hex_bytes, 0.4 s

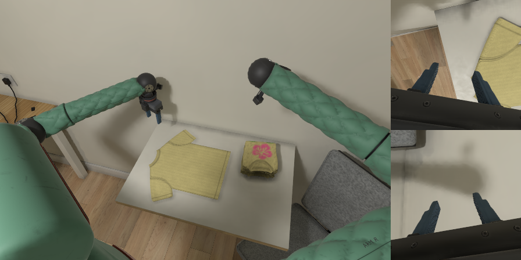R 308 579 745, 63 60 49, -67 9 74, 63. L -239 889 924, 0 100 0, 75 0 -66, 64. Base. Camera 1017, -3 73 68, 100 4 0

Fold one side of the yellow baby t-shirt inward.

AB897F91B7AC97149E8758B08D28868007FC9D884A800800800
